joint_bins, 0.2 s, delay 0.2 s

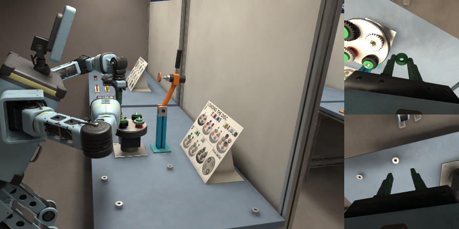R joints 117 59 -84 138 -87 94 -93, 349 -226 138, 0 0 -100, 13 99 0, 48. L joints 131 35 -86 100 -77 99 -111, 495 154 241, 0 1 -100, -4 100 1, 32. Torso joints 394. Base. Camera 118 -1413 719, 39 86 -32, 92 -39 6

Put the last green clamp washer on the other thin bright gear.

116 132 120 129 110 120 126 111 132 113 124 122 131 124 133 1 127 128 128 128
